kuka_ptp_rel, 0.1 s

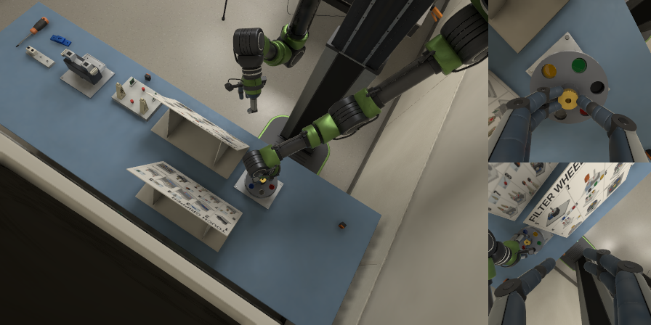R joints 13 -2 141 38 -113 140, 397 -230 389, 0 0 -100, -64 -77 0, 41, tips 0 -30 145, 12 29 147, -12 29 147. L joints -33 36 37 -7 -112 -12, 504 -45 112, 0 -1 -100, -71 70 -1, 19, tips 0 18 144, 12 -18 146, -12 -18 146. Torso joints 834. Base. Camera 935 -25 1328, -34 -10 -93, -53 84 11

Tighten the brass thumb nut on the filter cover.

R: GRIP(41.8)
L: PTP_REL {A1 -1.12, A2 -2.98, A3 5.21, A4 -5.96, A5 3.27, A6 -11.42}
L: GRIP(4.5)
